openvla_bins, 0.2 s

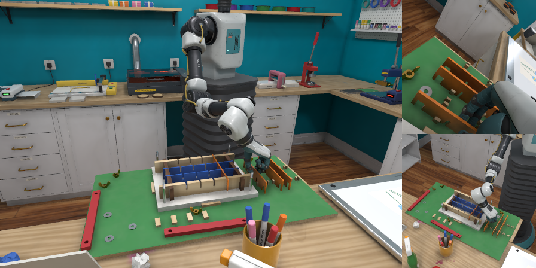R 189 129 915, -2 92 39, 97 -8 24, 8, tips 15 35 124, 24 57 126, 6 58 126, -10 40 66, -21 39 60. Base. Camera 522, 2 -92 -39

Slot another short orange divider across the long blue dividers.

128 128 128 128 128 128 0 128 130 128 128 125 128 128 125 128 128 128 128 128 128 128 128 128 128
